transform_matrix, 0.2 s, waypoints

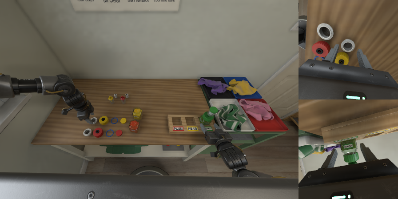R 410 -349 72, 90 1 -44, -1 100 0, 72. L 461 382 51, 0 0 -100, 97 23 0, 57. Base. Camera 125 2 679, 62 1 -79, 2 -100 0
right matrix: -0.440 -0.010 0.898 0.410 -0.005 1.000 0.009 -0.349 -0.898 -0.001 -0.440 0.072; gripper: 0.072
left matrix: -0.226 0.974 -0.001 0.461 0.974 0.226 -0.001 0.382 -0.001 -0.001 -1.000 0.051; gripper: 0.057
base: 0.000 0.000 0.000

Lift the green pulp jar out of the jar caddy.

right matrix: -0.442 -0.011 0.897 0.434 -0.005 1.000 0.010 -0.349 -0.897 0.000 -0.442 0.064
left matrix: -0.226 0.974 -0.003 0.469 0.974 0.226 -0.002 0.366 -0.001 -0.003 -1.000 0.087
